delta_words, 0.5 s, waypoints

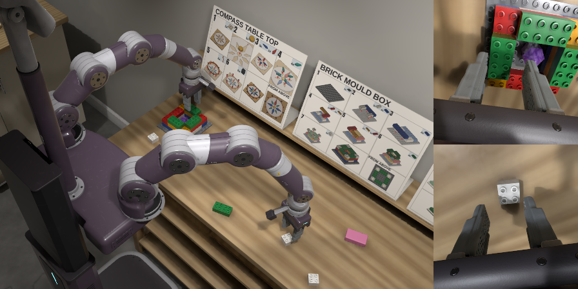R 272 1376 853, 1 100 0, -50 0 87, 44. L -67 1351 1413, 0 100 1, -68 1 -73, 44. Base. Camera 1448, 2 75 66, 100 -2 0

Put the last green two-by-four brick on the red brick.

R right 0 L right 20 up 5 near 91 cw 32 B500500500
